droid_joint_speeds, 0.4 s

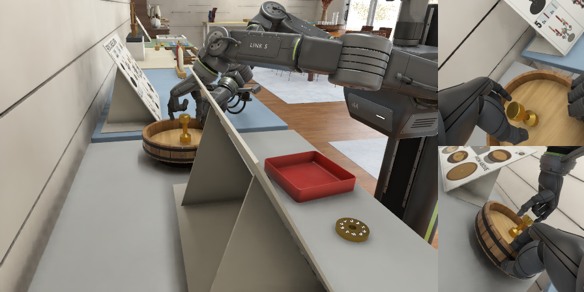R joints -56 145 43 108 42 -15 78, 578 -72 52, 25 20 -95, 74 59 32, 6, tips 12 29 104, 18 47 106, 3 48 105, -11 51 102, -24 57 92. L joints 106 11 -100 64 83 -62 42, 663 -7 108, 0 0 -100, -97 26 0, 36, tips 12 -6 105, 13 -73 105, 6 -37 62, -8 -34 55, -18 -33 50. Torso joints 539. Base. Camera 758 753 366, -22 -89 -41, -97 23 1

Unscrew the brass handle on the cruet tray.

[0.00, 0.00, 0.00, 0.00, 0.00, 0.00, 0.00, 1.00, 0.000, 0.000, 0.000, 0.000, 0.000, 0.000, 0.000, 0.000, 0.000, 0.000, 0.000, 0.000, 0.000, 0.000, 0.000, -0.13, 0.04, 0.21, -0.15, 0.26, 0.05, -0.85, 0.55, 0.000, 0.000, 0.000, 0.000, 0.000, 0.000, 0.000, 0.000, 0.000, 0.000, 0.000, 0.000, 0.000, 0.000, 0.000, 0.000, 0.000, 0.000, 0.000]
